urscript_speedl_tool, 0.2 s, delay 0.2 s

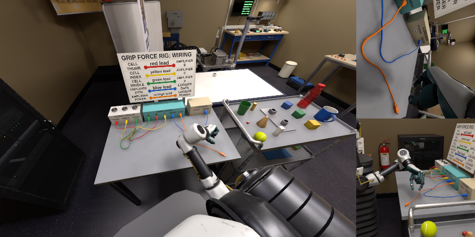R 204 567 391, 62 78 -12, 21 -1 98, 13, tips 15 27 125, 15 67 125, 6 43 74, -10 40 66, -21 39 60. Base. Camera 650, 0 71 70, 100 0 0

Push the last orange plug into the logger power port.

speedl(in_tool([-0.022, -0.033, 0.068, 0.06, -0.03, 0.06]), a=5)
rq_move(222)
set_thumb([0.000, 0.000, 0.000])
set_index([0.000, 0.000, 0.000])
set_middle([0.000, 0.000, 0.000])
set_ring([0.000, 0.000, 0.000])
set_little([0.000, 0.000, 0.000])
set_base([0.000, 0.000, 0.00])
